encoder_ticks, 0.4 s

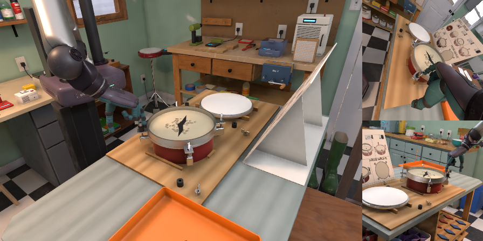R joints 28 29 9 107 42 53 -119, 474 -34 119, 0 0 -100, 34 94 0, 55, tips 15 -1 124, 13 95 125, 7 43 74, -10 40 66, -21 39 60. Torso joints 754. Base. Camera 1024 -319 469, -64 58 -50, 69 72 -5
2368,2379,2154,3263,2529,2650,693,55,15,-1,124,13,95,125,7,43,74,-10,40,66,-21,39,60,754,0,0,2048

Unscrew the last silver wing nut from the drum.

2369,2362,2160,3292,2536,2640,686,57,15,-1,124,16,99,125,7,43,74,-10,41,65,-21,39,59,754,0,0,2048
